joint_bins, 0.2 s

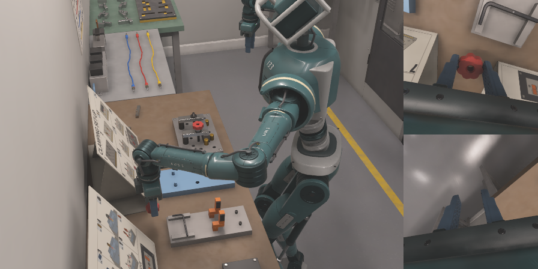R joints 114 91 -86 134 -70 110 -125, 267 -348 227, 0 0 -100, 15 99 0, 35. L joints 91 85 -96 94 90 -85 39, 394 509 83, 0 0 -100, -50 87 0, 40. Torso joints 425. Base. Camera -69 1483 1108, 24 -78 -58, -96 -27 -3

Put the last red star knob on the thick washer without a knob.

128 128 128 128 128 128 128 82 128 126 130 138 127 126 146 69 128 128 128 128
